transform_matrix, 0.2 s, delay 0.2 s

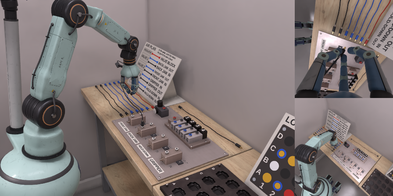R 439 117 149, 7 7 -100, 95 -32 4, 15, tips 0 -14 150, 17 10 146, -12 6 151. Camera -279 -1015 755, 53 73 -44, 81 -59 -2
matrix: 0.313 0.947 0.070 0.439 0.946 -0.318 0.070 0.117 0.088 0.045 -0.995 0.149; gripper: 0.015; thumb: 0.000 -0.014 0.150; index: 0.017 0.010 0.146; middle: -0.012 0.006 0.151

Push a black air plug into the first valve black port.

matrix: 0.547 0.834 0.073 0.447 0.834 -0.551 0.041 0.090 0.074 0.038 -0.997 0.151; gripper: 0.001; thumb: 0.000 -0.009 0.148; middle: -0.005 -0.001 0.147
